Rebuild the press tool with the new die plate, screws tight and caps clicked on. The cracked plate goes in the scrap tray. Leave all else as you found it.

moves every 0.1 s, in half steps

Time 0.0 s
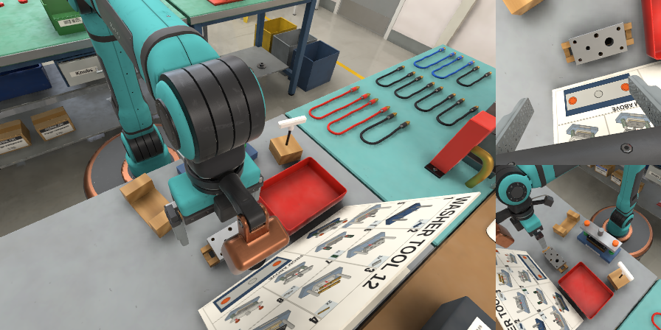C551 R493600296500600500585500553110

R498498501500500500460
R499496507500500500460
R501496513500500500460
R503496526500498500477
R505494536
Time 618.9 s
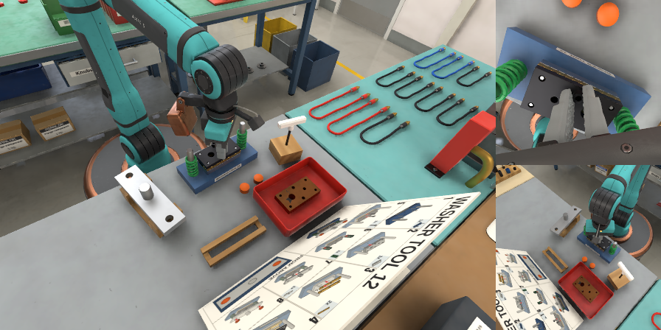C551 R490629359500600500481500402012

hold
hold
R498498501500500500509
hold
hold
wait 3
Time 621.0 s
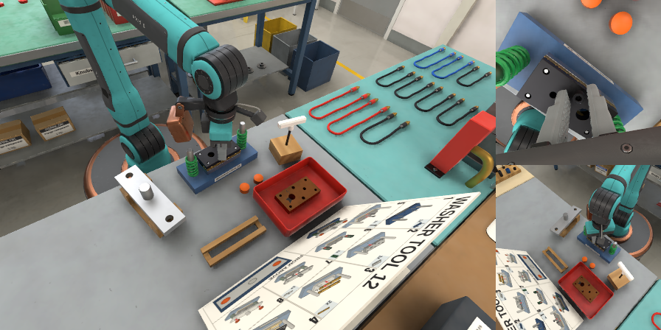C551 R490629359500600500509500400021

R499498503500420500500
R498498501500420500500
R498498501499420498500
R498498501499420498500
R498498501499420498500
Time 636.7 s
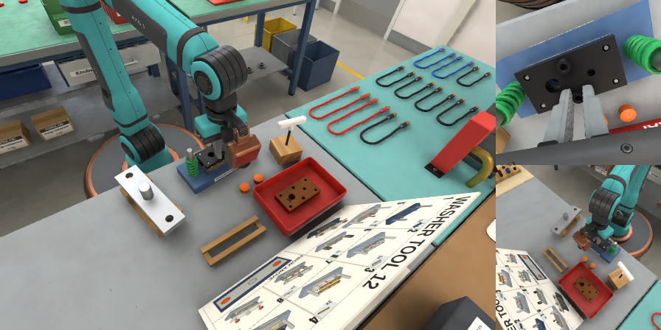C551 R490629359501600500588500547012

R499498503500602500500
R499498503500604500500
R499498503500602500500
R499498503500604500500
R498498501500602500500
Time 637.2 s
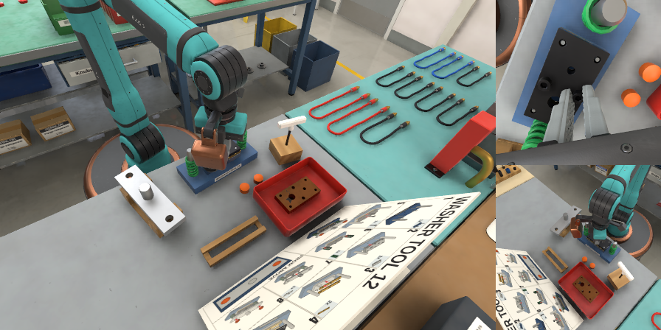C551 R490629359500600499597499474012

R498498501500604500500
R498498501500602500500
R498498501500604500500
R498498501500602500500
R498498501500604500500
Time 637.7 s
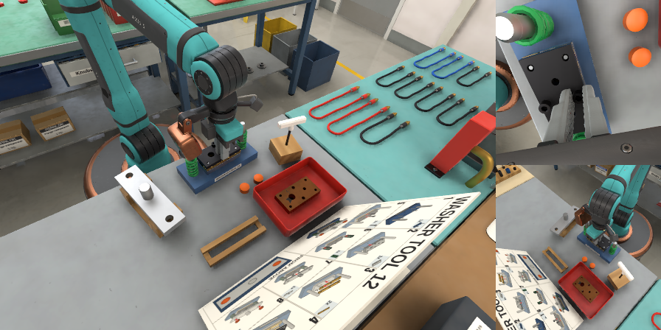C551 R490629359500600499553499415012

R498498501500602500500
R498498501500604500500
R498498501500602500500
R498498501500586500500
R498498501500554500500
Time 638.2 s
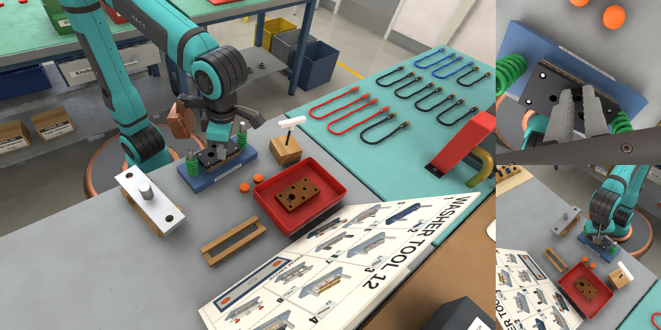C551 R490629359500600499490499400012

hold
hold
hold
hold
R498498501500500500509
hold
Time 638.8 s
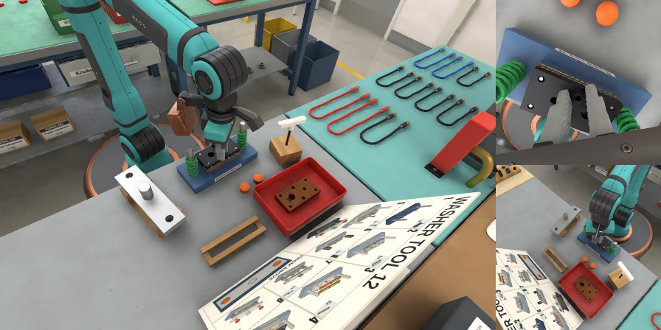C551 R490630359499600500480499402021

hold
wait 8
R498498501500486500500
R498498501500462500500
R498498501500438500500
R499498503500424500500
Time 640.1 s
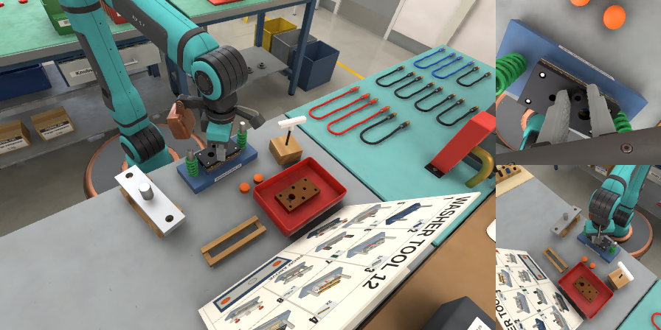C551 R490630359499600500491500400021

R499498503500420500500
R499498503500420500500
R498498501500420500500
R498498501499420498500
R498498501499420498500
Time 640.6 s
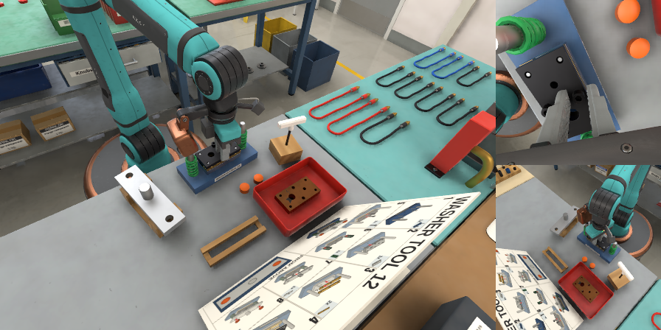C551 R490630359499600500547500412021

R498498501499420498500
R500498500500420500500
R500498500498420501500
R501498502498420501500
R499498503500420500500
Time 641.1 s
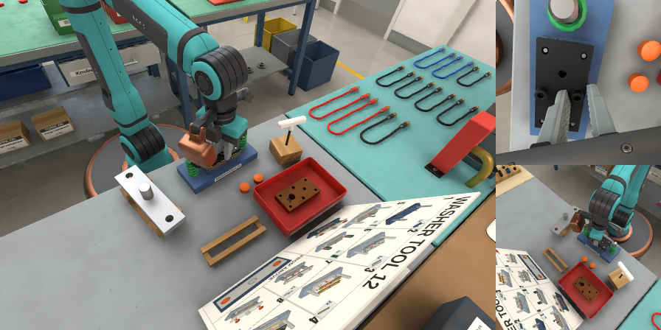C551 R490630359500600499590500457021

R498498504500420500500
R498498501500420500500
R498498501500420500500
R498498501500420500500
R498498501500422500500
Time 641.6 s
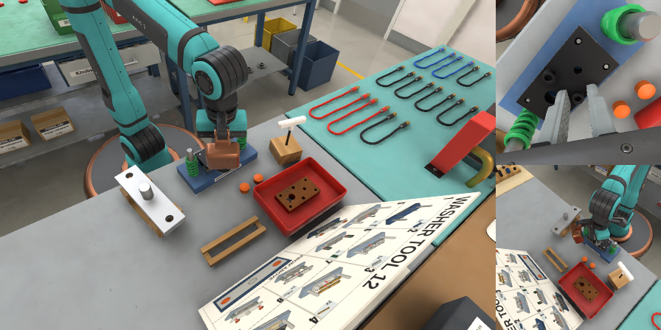C551 R490630359500600499599500514021

R498498501499420498500
R498496501499420498500
R498498501500420500500
R498498501500420500500
R498498501500420500500
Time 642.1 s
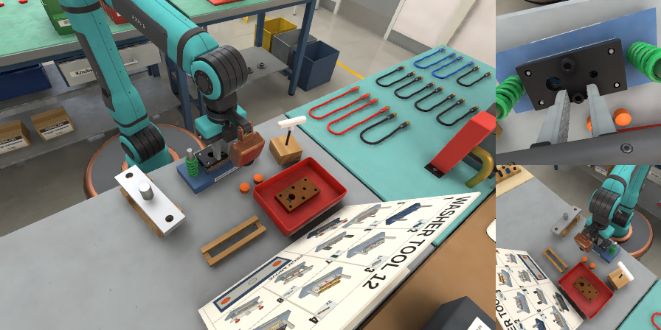C551 R490630359500600499575500566021

R498498501500420500500
R498498501500420500500
R498498501500420500500
R498498501500434500500
R498498501500460500500
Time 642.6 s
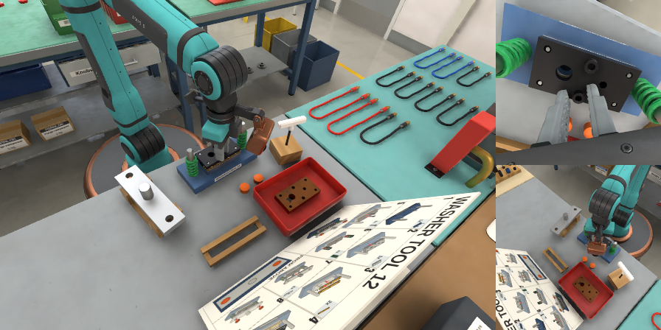C551 R490630359501600500527500596021

hold
hold
hold
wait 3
R498498501500500500496
hold
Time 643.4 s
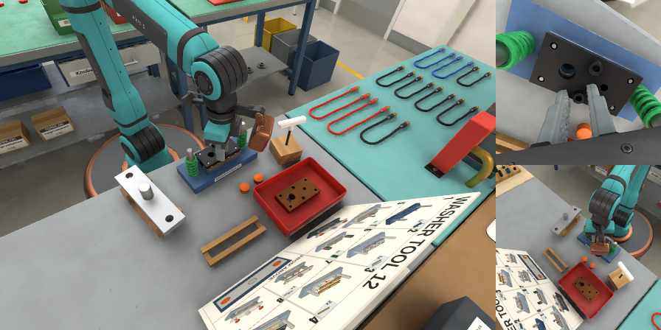C551 R490630359501600500520500598021

hold
R499498503500500500496
hold
R498496501500500500497
hold
R498496501500500500497
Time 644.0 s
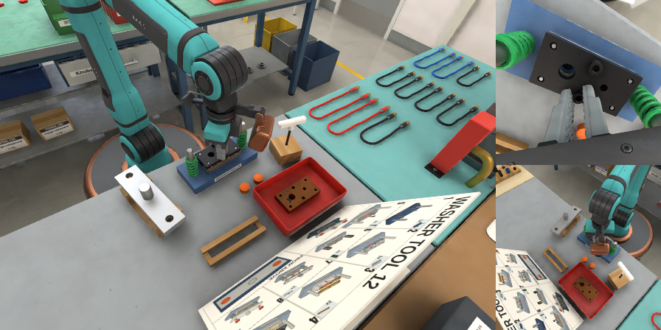C551 R490630359500600500520500598012

R498496501500500500497
R498496501500500500497
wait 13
R498498501500518500500
R498498501500550500500
R498498501499580498500
R498498501499596498500
R498498501499602498500
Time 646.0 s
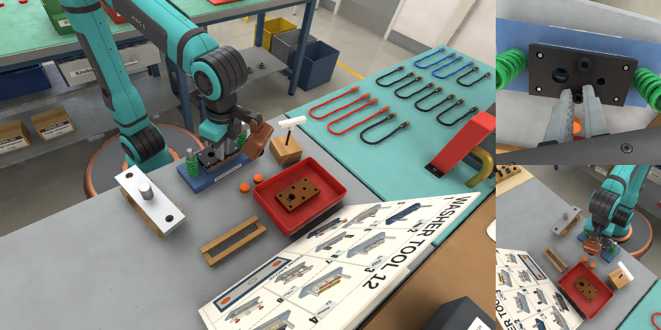C551 R490630359501600500554500584012

R498498501500604500500
R498498501500604500500
R498498501500604500500
R498498501500602500500
R498498501500602500500
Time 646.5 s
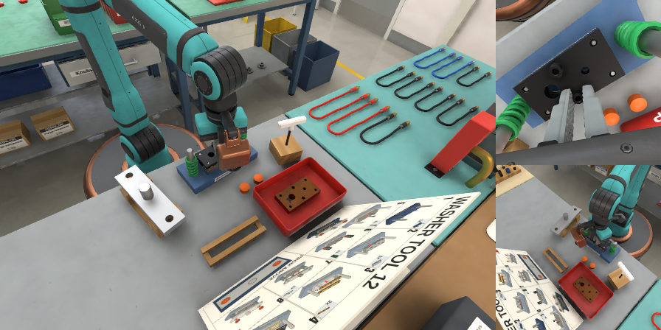C551 R490630359501600499597499525012

R498498501500602500500
R498498501500604500500
R498498501500604500500
R498498501500604500500
R498498501500602500500
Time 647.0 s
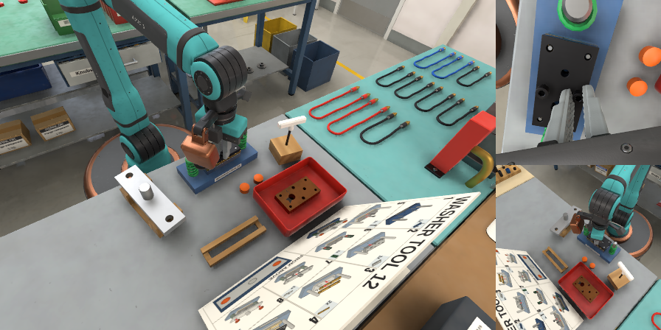C551 R490630359500600499591499459012

R499498503500602500500
R499498503500602500500
R499498503500604500500
R498498501500604500500
R500496500500604500500
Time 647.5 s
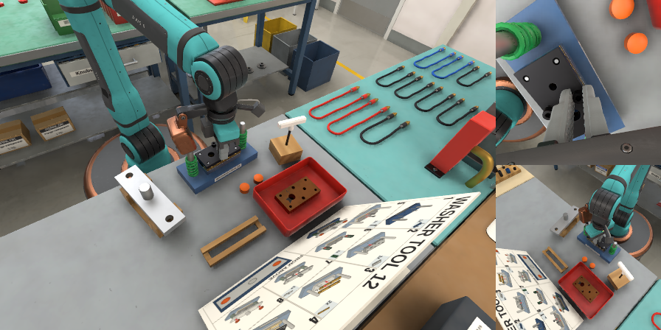C551 R490630359500600499532499405012

R500498500500602500500
R500498500500584500500
R500498500500554500500
hold
hold
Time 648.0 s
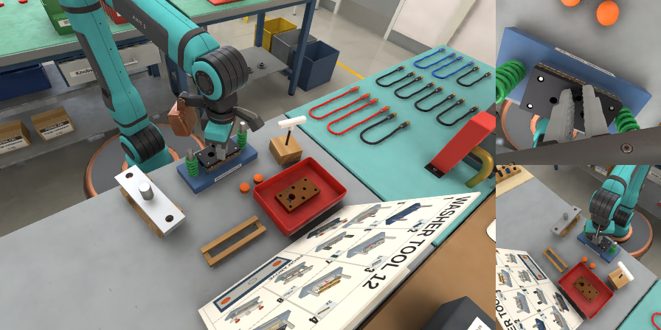C551 R490630359499600500480499402012

hold
hold
R498498501500500500509
hold
hold
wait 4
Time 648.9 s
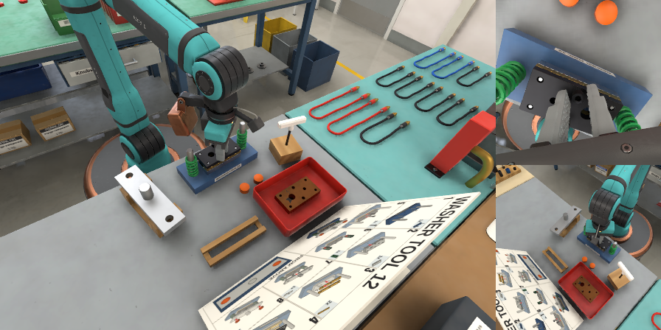C551 R490630359499600500479499402021

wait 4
R498498501500486500500
R498498501500462500500
R499498503500438500500
R499498503500424500500
R498498501500420500500
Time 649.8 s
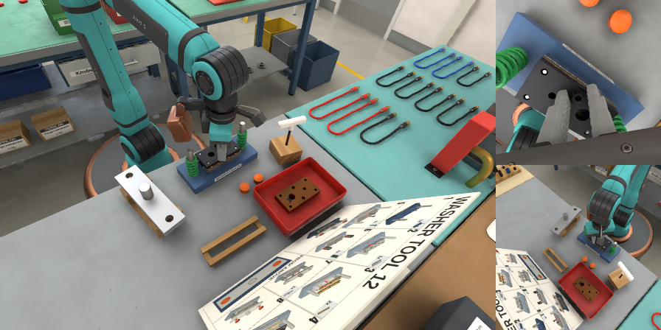C551 R490630359499600500507500400021

R498498501500420500500
R498498501500420500500
R500498500499420498500
R500498500499420498500
R498498501499420498500
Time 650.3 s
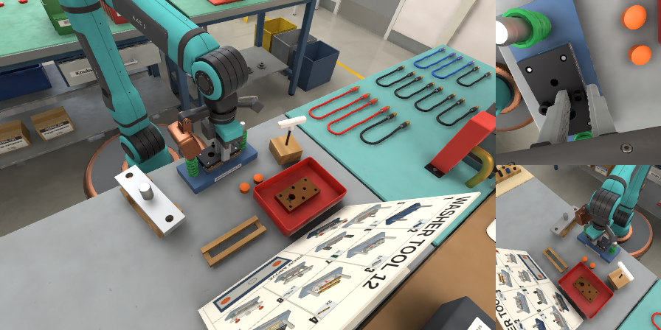C551 R490630359500600499561500421021

R498498501498420501500
R498498501498420501500
R498498501500420500500
R499498503500420500500
R498498504500420500500
